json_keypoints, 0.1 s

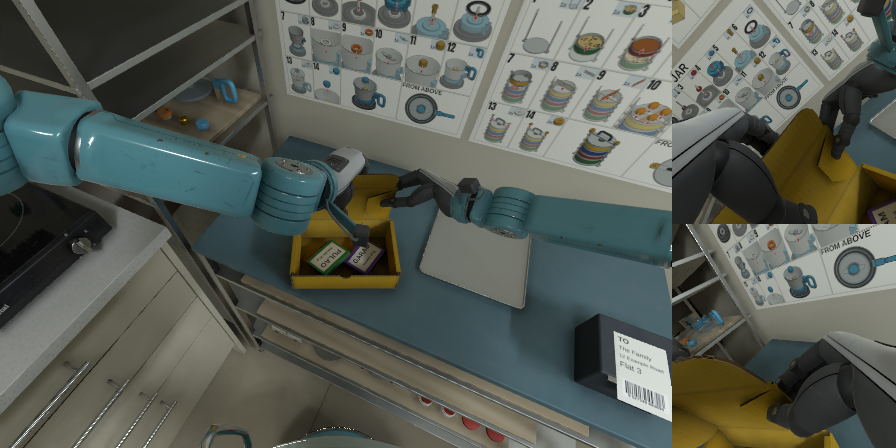R 548 -99 153, 0 91 -42, 99 -4 -9, 1, tips 12 37 124, 21 51 124, 4 55 125. L 497 -26 216, 30 -14 -94, -87 38 -33, 61, tips 15 -10 125, 21 -88 125, 4 -83 125. Base. Head 0 52. Camera 117 0 619, 62 0 -79, 0 -100 0
{"right": {"points": [547.8, -207.3, 203.3, 537.3, -98.1, 153.6, 558.1, -99.0, 151.7], "thumb": [12.4, 37.1, 123.7], "index": [21.0, 50.8, 123.6], "middle": [4.5, 55.4, 124.7]}, "left": {"points": [461.1, -9.1, 329.5, 462.2, -10.5, 202.9, 531.9, -40.9, 229.5], "thumb": [15.3, -10.2, 124.5], "index": [20.9, -88.1, 125.1], "middle": [4.2, -83.4, 125.1]}, "base": [0.0, 0.0, 0.000], "head": [0.001, 0.908]}

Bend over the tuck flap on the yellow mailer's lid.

{"right": {"points": [549.2, -208.5, 204.1, 539.6, -99.2, 154.5, 559.5, -100.1, 152.6], "thumb": [18.5, 62.7, 112.2], "index": [20.1, 41.0, 119.2], "middle": [4.8, 45.0, 119.5]}, "left": {"points": [459.4, -10.4, 313.3, 455.5, -9.1, 187.4, 523.1, -38.7, 208.4], "thumb": [15.3, -9.6, 124.3], "index": [20.9, -80.1, 125.2], "middle": [4.5, -83.0, 125.0]}, "base": [-0.1, 0.1, 0.000], "head": [0.002, 0.908]}
